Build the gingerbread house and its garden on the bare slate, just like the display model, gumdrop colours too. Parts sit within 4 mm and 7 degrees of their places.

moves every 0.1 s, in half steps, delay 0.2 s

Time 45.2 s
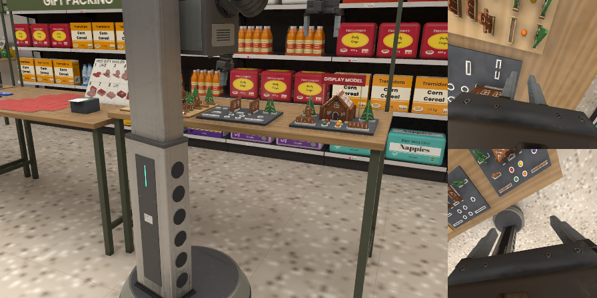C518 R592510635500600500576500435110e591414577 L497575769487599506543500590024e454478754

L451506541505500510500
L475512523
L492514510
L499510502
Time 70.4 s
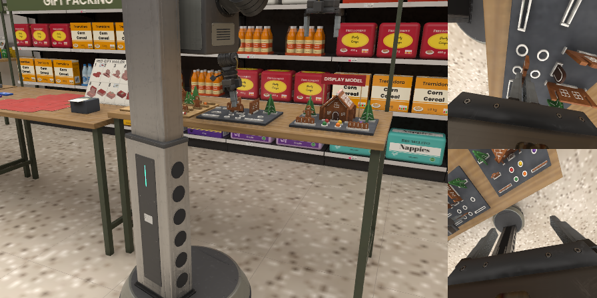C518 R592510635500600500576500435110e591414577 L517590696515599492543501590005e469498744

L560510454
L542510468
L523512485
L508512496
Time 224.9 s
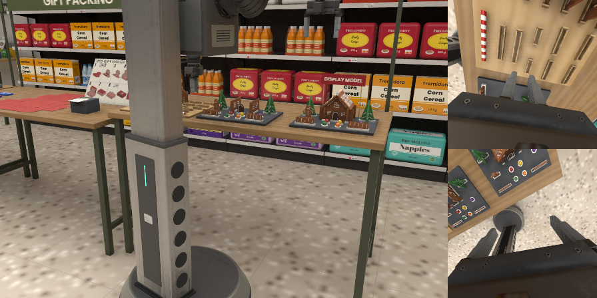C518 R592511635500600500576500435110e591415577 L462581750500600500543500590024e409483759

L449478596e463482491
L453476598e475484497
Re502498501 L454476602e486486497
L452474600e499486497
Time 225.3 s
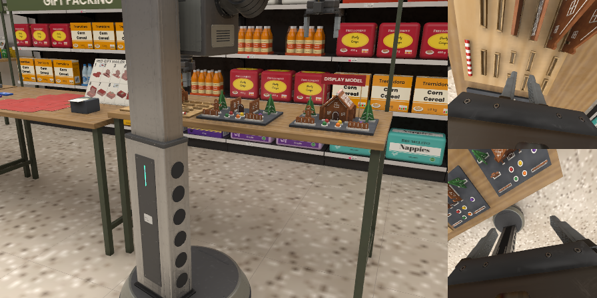C518 R592510635500600500576500435110e591415577 L451576770500600499543501590024e399479758

L453478598e507488505
L455484592e518496504
L458488585e526498505
L467496567
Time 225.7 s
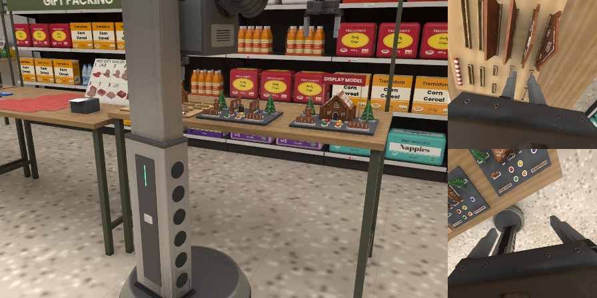C518 R592511635500600500576500435110e591415577 L441571791500600499543501590024e398476757

L476502549
L488510526
L494514511
L499510502
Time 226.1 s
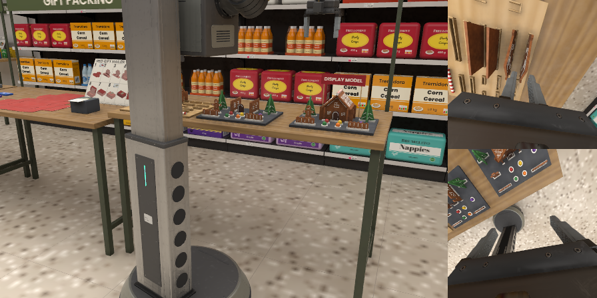C518 R592511635500600500576500435110e591415576 L434570806500600499543501590024e404477759

hold
hold
hold
L500512500
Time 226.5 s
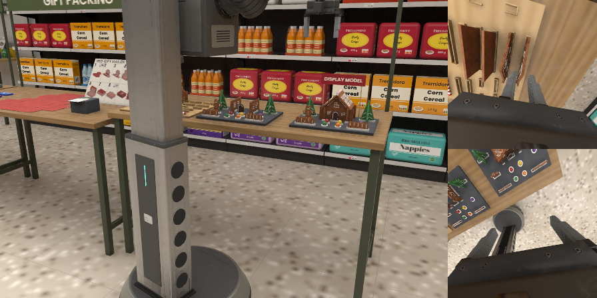C518 R592510635500600500576500435110e591415576 L433572807500600500543500590024e405478759

L500524500501500498500
L502534501
L502536501
L502532501
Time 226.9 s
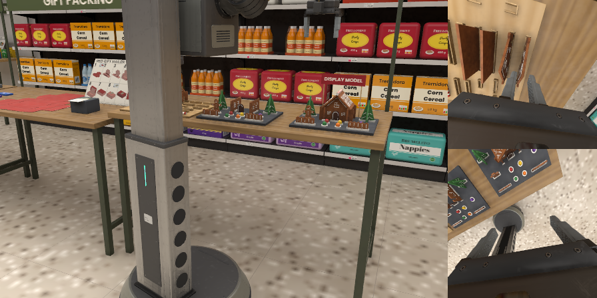C518 R592511635500600500576500435110e591415577 L434574807500600500543500590024e405479759

L500524500
L498514499
hold
hold
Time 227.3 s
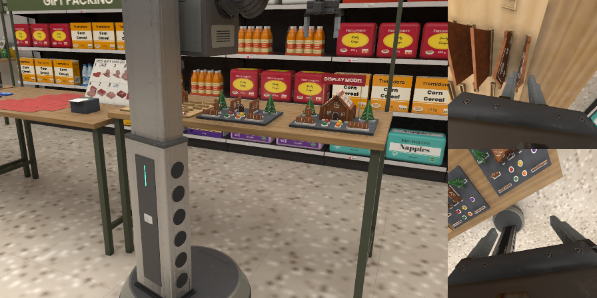C518 R592511635500600500576500435110e591415576 L434581807500600500543500590024e407483759

L500498500500500500476
hold
hold
hold
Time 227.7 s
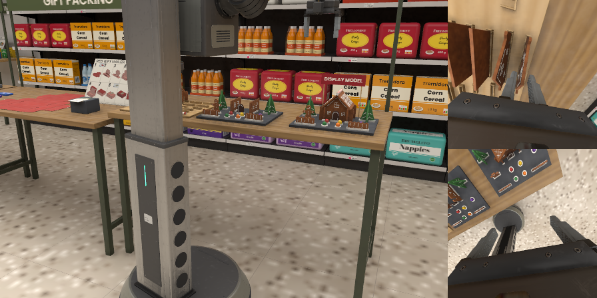C518 R592510635500600500576500435110e591415576 L434581807501600500543500590018e407484759

hold
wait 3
L500486500
L500472500
L498466499
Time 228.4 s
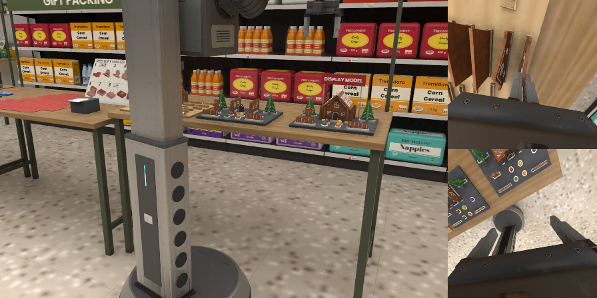C518 R592511635500600500576500435110e591415577 L434581807500600500543500590005e407484759

L501470496
L515470488
L534470476
L559472460
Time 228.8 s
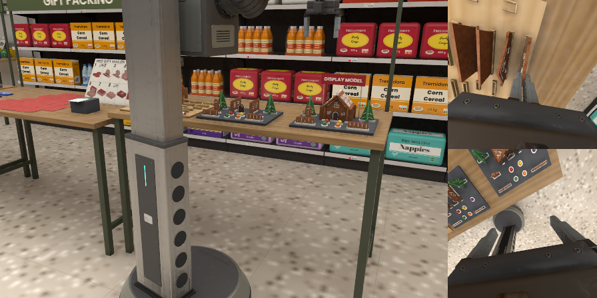C518 R592511635500600500576500435110e591415577 L434576807501600500543500590005e405480759

L578474446e514478503
L590476442
L592480442
L593486438
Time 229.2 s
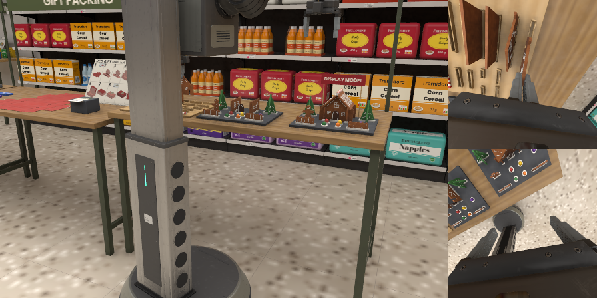C518 R592510635500600500576500435110e591415577 L444570800500600500543499590005e405477759

L593484438
L591484440e556486504
Re496502499 L592484440e568476502
L592484440e571478498
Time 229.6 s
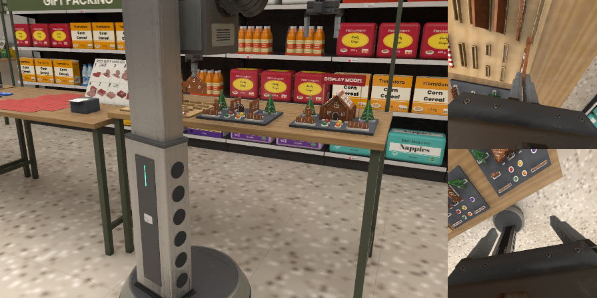C518 R592511635500600500576500435110e591414577 L464566787500600500543499590005e414475760

L593484438e574488495
L594482437e580488491
L592486436e584476486
L589484437e581476483
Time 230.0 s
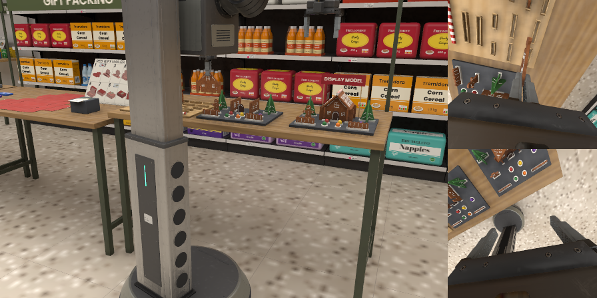C518 R592510635500600500576500435110e591414577 L483563775500600500543500590005e428471760

L586482440
L590484442
L595486439
L594490437e593486462
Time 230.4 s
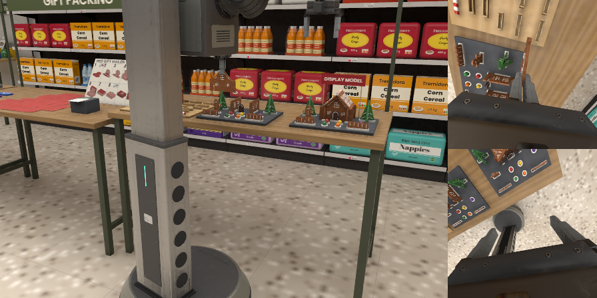C518 R592511635500600500576500435110e591415577 L502560762500600500543500590005e445467756

L592492436e593482456
L582496445e582490456
L567504452e565504462
L547512466
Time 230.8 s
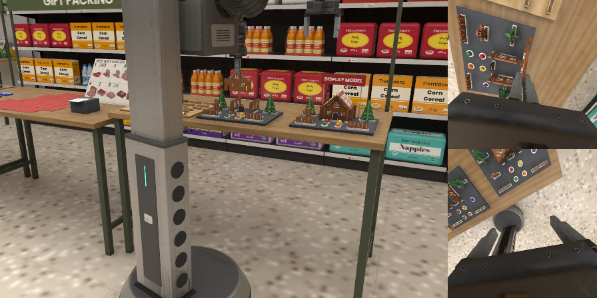C518 R592510635500600500576500435110e591414577 L521558749500600500543500590005e464465749

L528516481
L514518492
L503518499
L498512499
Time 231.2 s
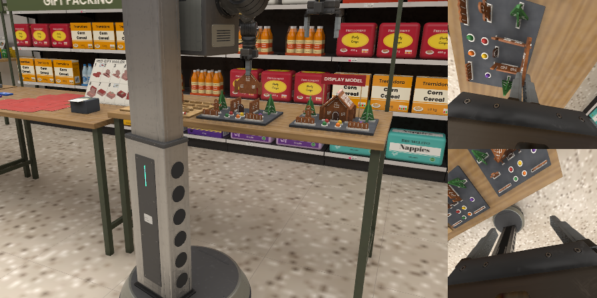C518 R593511634500600500576500435110e591414577 L532560741500600500543500590005e475467742

hold
hold
L500510500
L500520500
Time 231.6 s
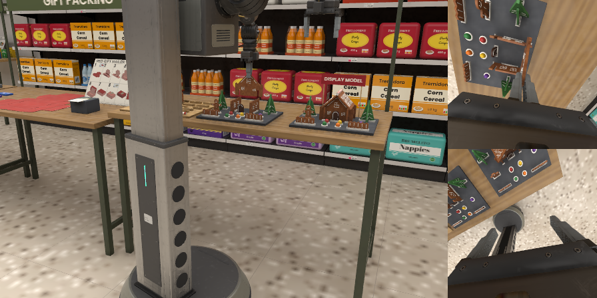C518 R592511635500600500576500435110e591414577 L532562741500600500543500590005e476469742

L500530500
L502532501
L500530500
L500522500
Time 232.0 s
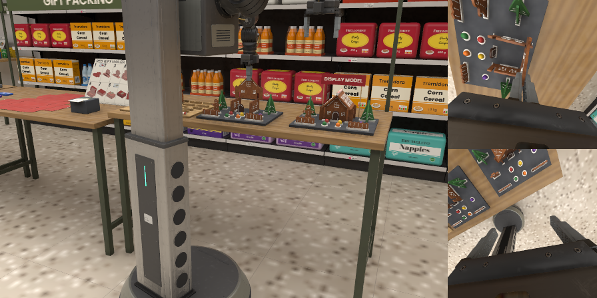C518 R592511635500600500576500435110e591414577 L533567741500600500543500590005e476471742

L497520501
L497520501
L499522502
L499522502
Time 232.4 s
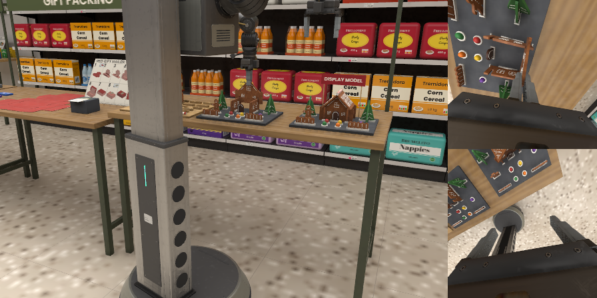C518 R592511635500600500576500435110e591414577 L533572741500600500543500590005e477475742

L500526500
L500528500
L501524498
L499518497
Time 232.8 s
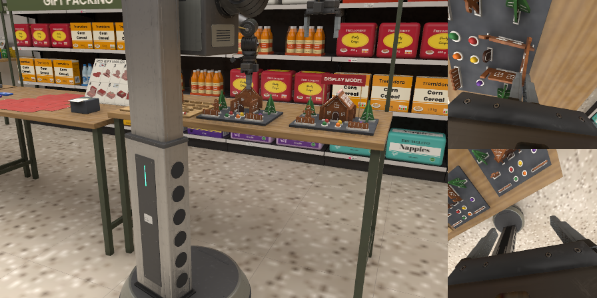C518 R592511635500600500576500435110e591414577 L533577741500600500543500590005e478479741

L500510500
L500504500
hold
hold
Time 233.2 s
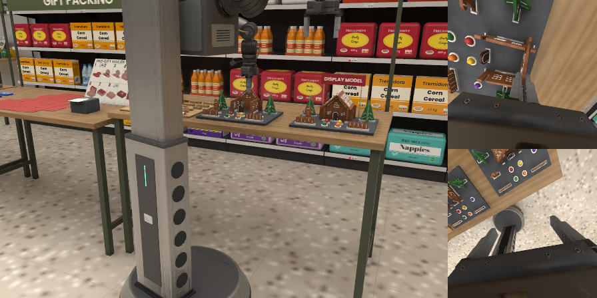C518 R592511635500600500576500435110e591414577 L533580741500600500543500590005e478482741

L500500500499500502515
hold
hold
L498500499
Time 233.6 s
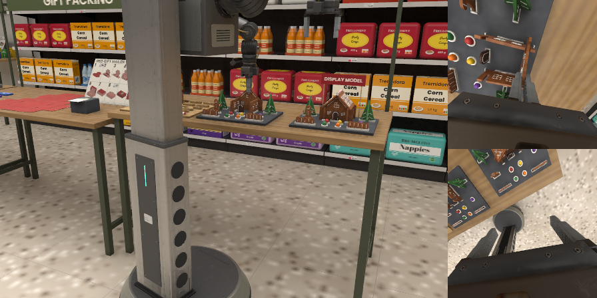C518 R592511635500600500576500435110e591414577 L533580741500600500543500590014e478482740

L498500499
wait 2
L500484500
L500468500500500500504
L500456500e496464505
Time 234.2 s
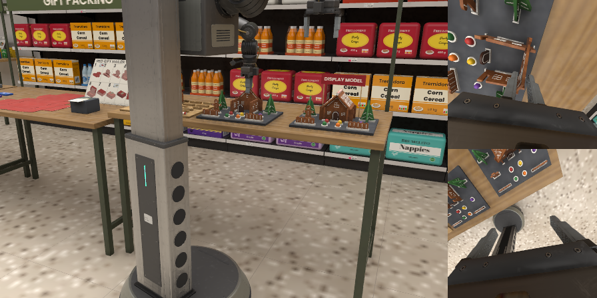C518 R592511635500600500576500435110e591414577 L532580741500600500543500590020e479482740

L496458500
L484468509
L465482519
L437490537
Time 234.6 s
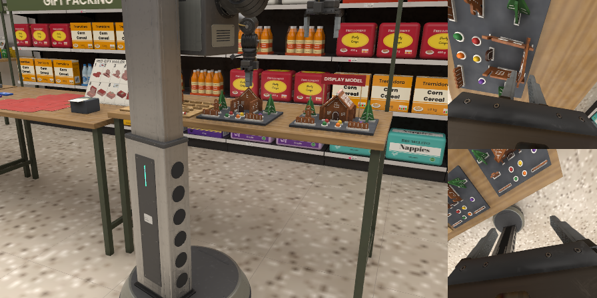C518 R592511635500600500576500435110e591415577 L532572741500600500543500590024e478476741

L414492547
L399494554
L395496553e403484543
L393498552e398484539
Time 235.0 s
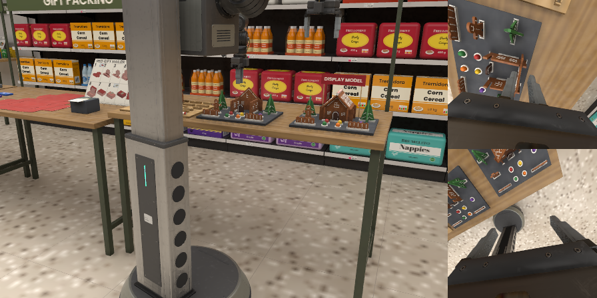C518 R593511635500600500576500435110e591415577 L518570749500600500543500590024e466473749

L394498550e399486531
L395498553e397490526
L393498554e401492519
L394500555e401494515
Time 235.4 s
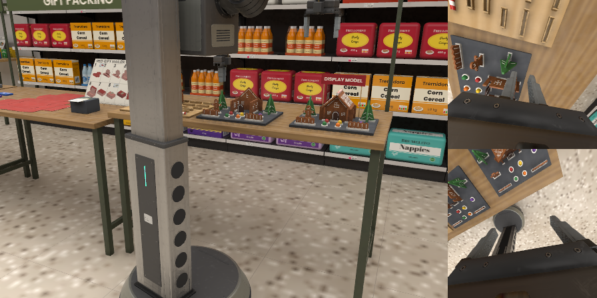C518 R592511635500600500576500435110e591414577 L496570760500600500543500590024e445471757

L394504555500500500500e410498507
L399504554e409496503
L401500553
L400498552
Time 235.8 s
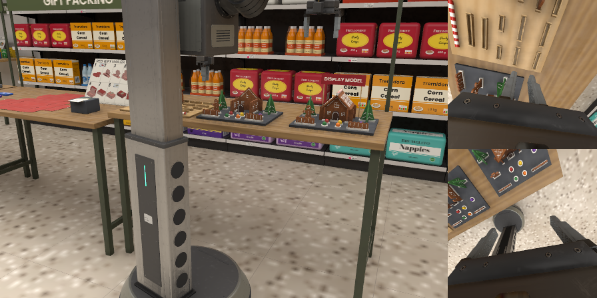C518 R592511635500600500576500435110e591415577 L474570772500600500543500590024e425470760

L400496552e415512492
L397498554
L396500556
L400504551
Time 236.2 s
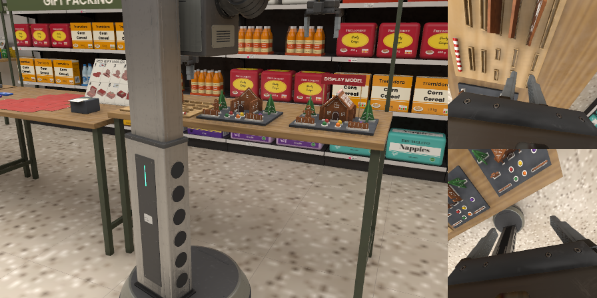C518 R592511635500600500576500435110e591415576 L454569783501600500543500590024e408470759

L409506545
L427506535e461516490
L445508527
L471512515
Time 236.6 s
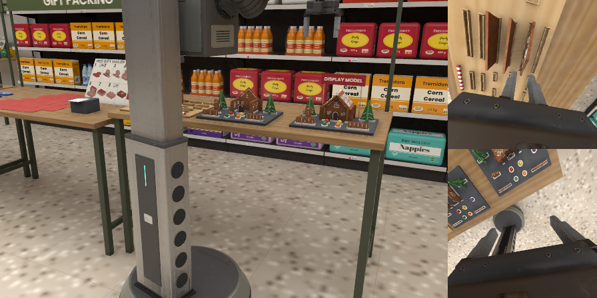C518 R592510635500600500576500435110e591415577 L434570793500600500543500590024e395472756

L488514508
hold
hold
hold
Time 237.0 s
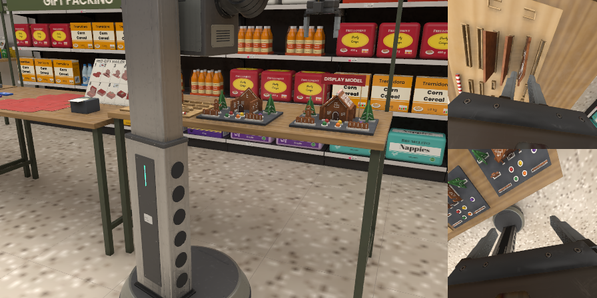C518 R592511635500600500576500435110e591415577 L428573796500600500543500590024e391475755

hold
hold
L500512500
L502522501
L502532501
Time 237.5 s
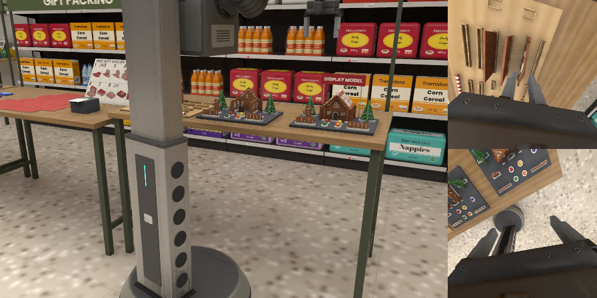C518 R592510635500600500576500435110e591415577 L428573796500600500543500590024e392475756

L502532501
L500530500
L500522500
L500512500
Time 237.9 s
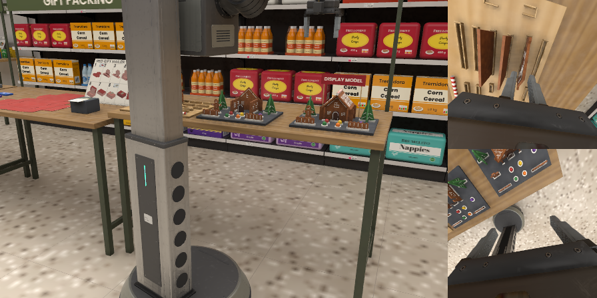C518 R592511635500600500576500435110e591415577 L428578796500600500543500590024e393478756

L500504500
hold
L500500500500500500476
hold
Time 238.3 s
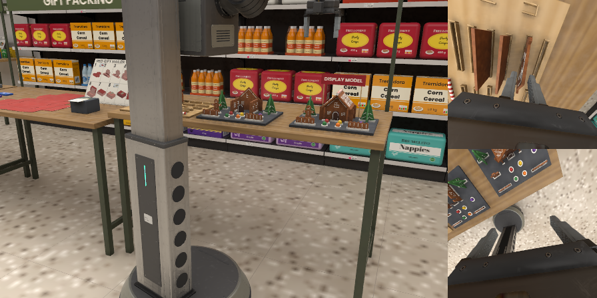C518 R592511635500600500576500435110e591415577 L429582796500600500543500590024e394480756

hold
hold
hold
hold
hold
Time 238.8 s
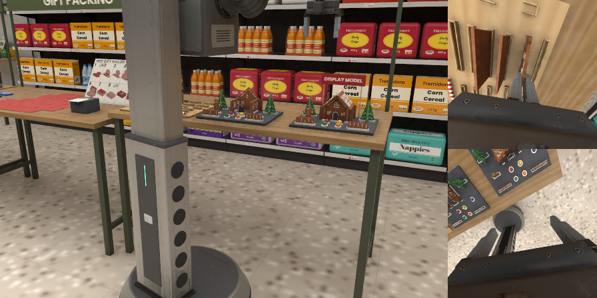C518 R592511635500600500576500435110e591415577 L429582796500600500543500590005e394480756

hold
L501482498
L499466497
L499456497
L499454497
L503450497
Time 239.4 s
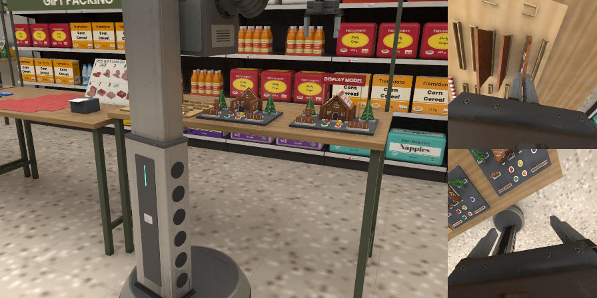C518 R592511635500600500576500435110e591415577 L428578796500600500543500590005e393478756

L512450492
L532444476e503468499
L556440459
L575446442
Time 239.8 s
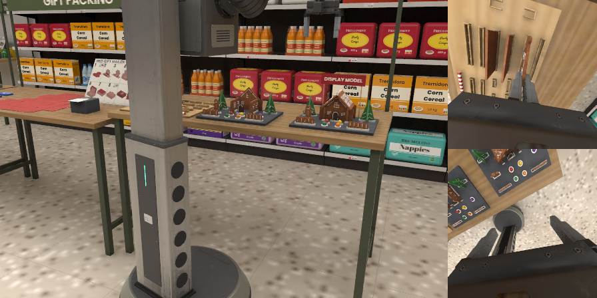C518 R592510635500600500576500435110e591415577 L429568795500600500543500590005e390474755

L584460433
L587474432
L587482432e549486512
L588484430e564474511
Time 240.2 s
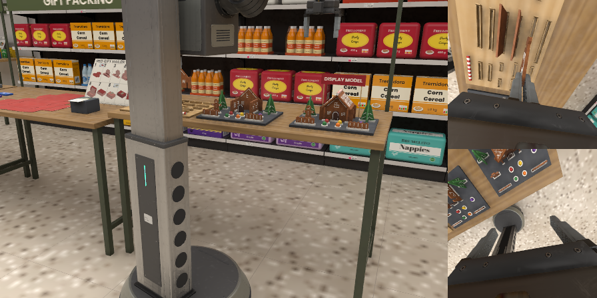C518 R592511635500600500576500435110e591414577 L443558784500600501543499590005e394468756

L593482428e571464509
L595482427e583468507
L595482427
L594484426
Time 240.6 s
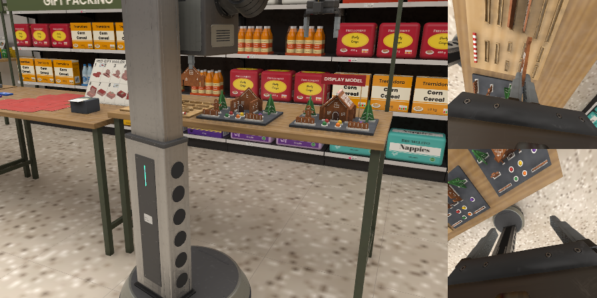C518 R592510635500600500576500435110e591415577 L461554770500600500543500590005e406463758

L591486427
L588488428e595478490
L591486427e602466482
L593486428e605472477
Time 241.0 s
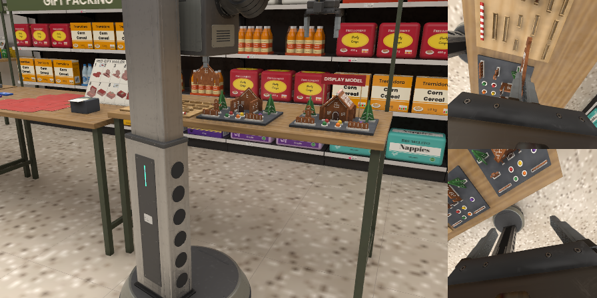C518 R592511635500600500576500435110e591415577 L481551755500600500543500590005e424460758

L592490430e599488475
L590494431e596498471
L588498430e596498465
L583508431e595510463
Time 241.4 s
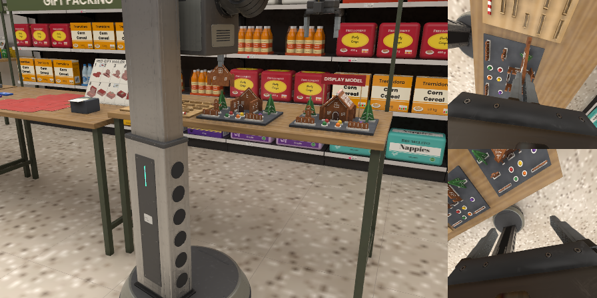C518 R592511635500600500576500435110e591415577 L500548740500600500543500590005e446455754

L579520431e592518459
L562538446
L543550465
L521548484
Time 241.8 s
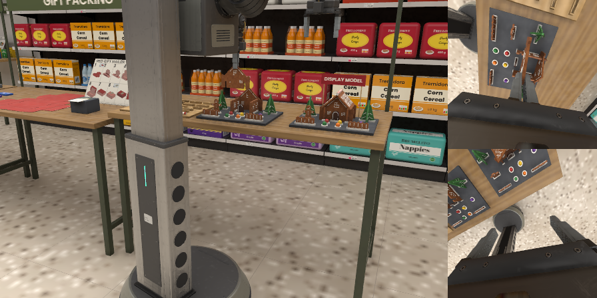C518 R592510635500600500576500435110e591414577 L517550725500600500543500590005e466456746

L505536498
L497530503
L497524501
L498516499
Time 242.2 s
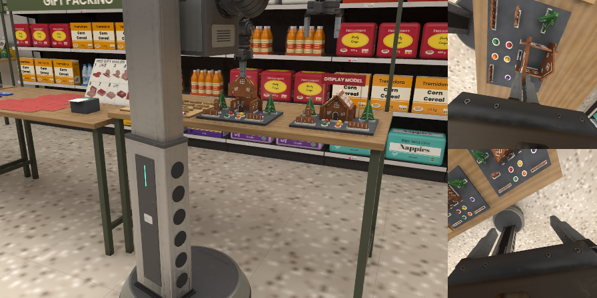C518 R593511635500600500576500435110e591415577 L523559721500600500543500590005e473464743

hold
hold
hold
hold
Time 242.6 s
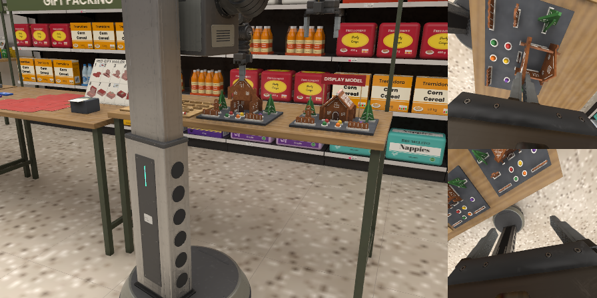C518 R592511635500600500576500435110e591415577 L523563721500600500543500590005e473466743

hold
L500508500
L501520503
L501530503
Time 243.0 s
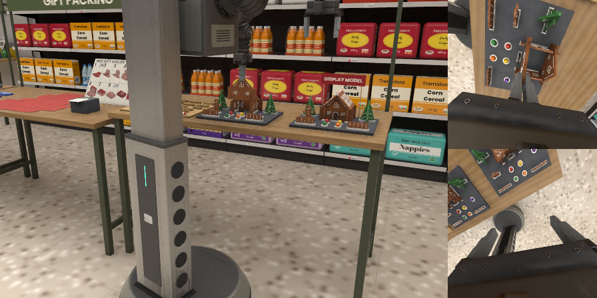C518 R592510635500600500576500435110e591415577 L523563721500600500543500590005e473466744

L500532500
L498528499
L498522499
L498520499
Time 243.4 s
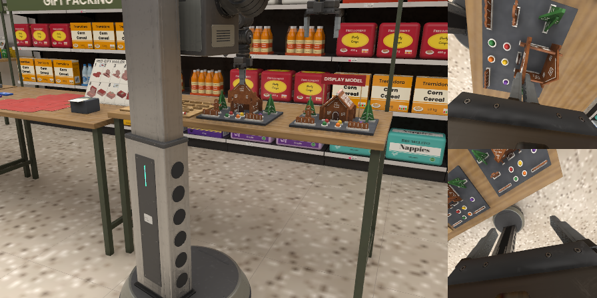C518 R592511635500600500576500435110e591415577 L523568721500600500543500590005e474470743

L498518499
L500518500
L501522498
L501526498
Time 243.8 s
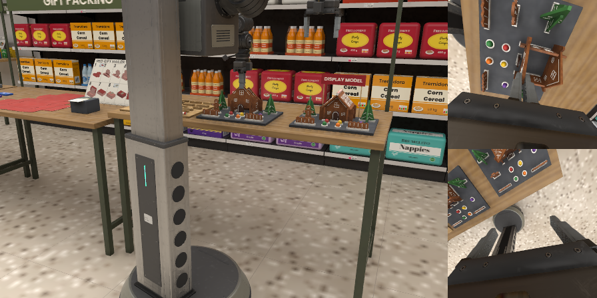C518 R592511635500600500576500435110e591415577 L523573721500600500543500590005e475474743

L500528500
L500524500e504510495
L500520500
L500510500
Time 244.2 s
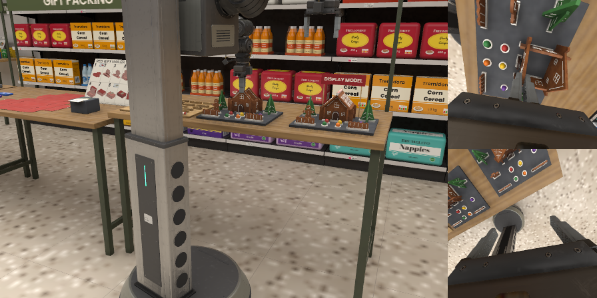C518 R592511635500600500576500435110e591415577 L523578721500600500543500590005e475478743

hold
hold
hold
L501502503
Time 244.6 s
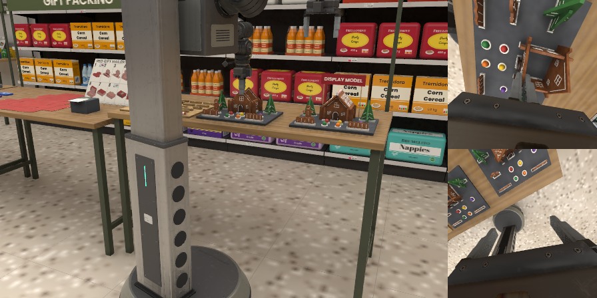C518 R592510634500600500576500435110e591414577 L523580721500600500543500590005e476478742

hold
hold
hold
L500500500500500500500
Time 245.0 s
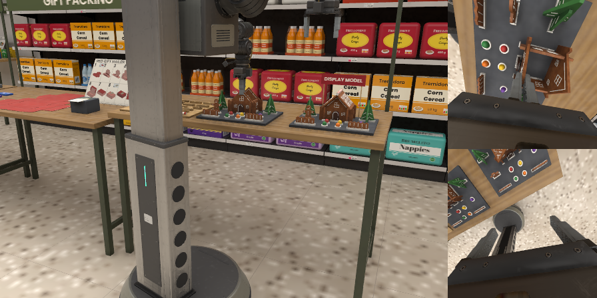C518 R592511635500600500576500435110e591415577 L523580721500600500543500590005e476478743

hold
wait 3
L500500500500500500515
hold
hold
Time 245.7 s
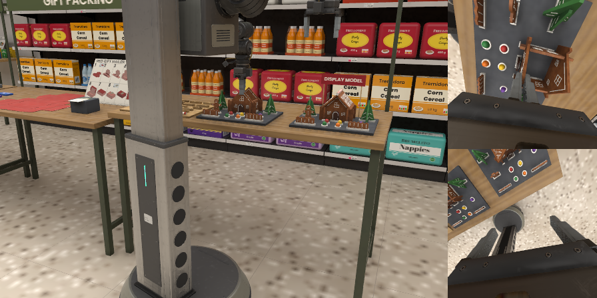C518 R592511635500600500576500435110e591414577 L523580721500600499543501590005e476478743

hold
hold
hold
hold
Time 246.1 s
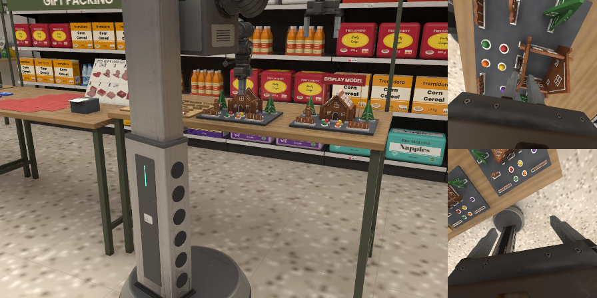C518 R592511635500600500576500435110e591414577 L523580721500600499543501590020e476478743

hold
hold
hold
L499488502
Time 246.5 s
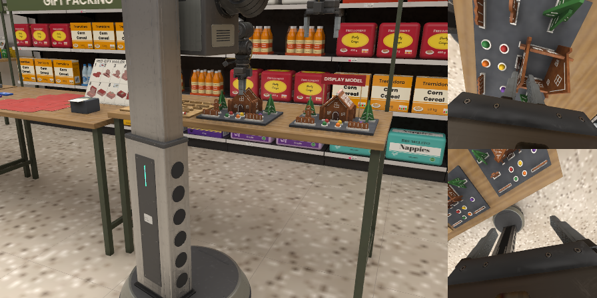C518 R592511635500600500576500435110e591414577 L523580721500600499543501590020e476478743

L499476502502500501504
L500466500
L498464499
L484470509
